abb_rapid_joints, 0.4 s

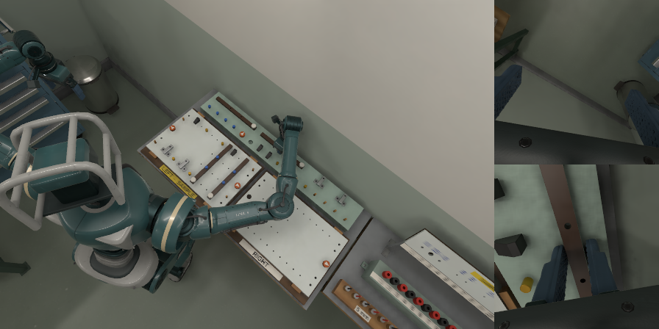R joints 87 62 -81 75 -94 95 -56, 517 -449 14, 3 -2 -100, 93 -37 4, 22. L joints -1 121 22 111 126 -96 29, 339 362 195, 0 0 -100, 0 100 0, 110. Torso joints 255. Base. Camera -59 -402 1047, 40 6 -91, 34 -94 9
T_ROB_R: MoveAbsJ [87.2,61.6,-80.5,74.8,-94.5,94.7,-55.5], vmax, fine, tool0;
T_ROB_R: g_MoveTo 21.6;
T_ROB_L: MoveAbsJ [-0.8,121.0,21.7,110.6,126.3,-95.9,28.8], vmax, fine, tool0;
T_ROB_L: g_MoveTo 110.0;
Set_torso [255.0];
Set_base [0.0,0.0,0.0];

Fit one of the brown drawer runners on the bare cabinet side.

T_ROB_R: MoveAbsJ [87.8,61.6,-80.3,74.8,-94.4,95.5,-55.5], vmax, fine, tool0;
T_ROB_R: g_MoveTo 0.0;
Set_base [0.0,0.1,0.0];
